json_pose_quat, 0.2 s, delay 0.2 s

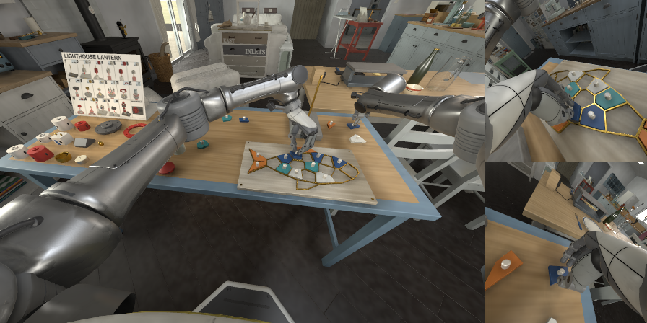R 890 -450 21, 6 -3 -100, 92 -38 7, 28, tips 15 28 134, 26 73 135, 7 73 135, -11 43 71. L 619 -142 37, -14 1 -99, 47 88 -6, 2, tips 17 -39 134, 26 -59 136, 7 -57 136, -11 -47 60. Base. Head 7 45. Camera 137 8 445, 69 9 -72, 13 -99 0
{"right": {"position": [0.890, -0.450, 0.021], "rotation": [0.029, 0.830, 0.557, 0.016], "gripper": 0.028, "thumb": [0.015, 0.028, 0.134], "index": [0.026, 0.073, 0.135], "middle": [0.007, 0.073, 0.135], "ring": [-0.011, 0.043, 0.071]}, "left": {"position": [0.619, -0.142, 0.037], "rotation": [0.067, -0.241, -0.968, 0.012], "gripper": 0.002, "thumb": [0.017, -0.039, 0.134], "index": [0.026, -0.059, 0.136], "middle": [0.007, -0.057, 0.136], "ring": [-0.011, -0.047, 0.060]}, "base": [0.000, 0.000, 0.000], "head": [0.126, 0.792]}

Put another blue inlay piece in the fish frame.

{"right": {"position": [0.890, -0.450, 0.011], "rotation": [0.028, 0.831, 0.556, 0.016], "gripper": 0.018, "thumb": [0.015, 0.034, 0.134], "index": [0.026, 0.066, 0.135], "middle": [0.007, 0.066, 0.135]}, "left": {"position": [0.621, -0.142, 0.031], "rotation": [0.070, -0.243, -0.967, 0.011], "gripper": 0.000, "thumb": [0.016, -0.051, 0.130], "index": [0.024, -0.051, 0.133], "middle": [0.006, -0.052, 0.133]}}
